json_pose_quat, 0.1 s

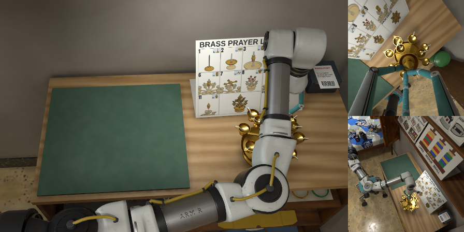R 434 -739 259, 0 0 -100, -97 -25 0, 13, tips 0 -13 199, -2 12 195, -12 6 199. Base. Camera -171 -360 1183, 55 -6 -83, -7 -100 3
{"arm": {"position": [0.434, -0.739, 0.259], "rotation": [0.000, 0.790, -0.613, -0.002], "gripper": 0.013, "thumb": [0.000, -0.013, 0.199], "index": [-0.002, 0.012, 0.195], "middle": [-0.012, 0.006, 0.199]}, "base": [0.000, 0.000, 0.000]}

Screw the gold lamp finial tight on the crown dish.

{"arm": {"position": [0.435, -0.735, 0.270], "rotation": [0.000, 0.791, -0.612, 0.000], "gripper": 0.018, "thumb": [0.000, -0.016, 0.199], "index": [0.014, 0.009, 0.200], "middle": [-0.013, 0.008, 0.199]}}
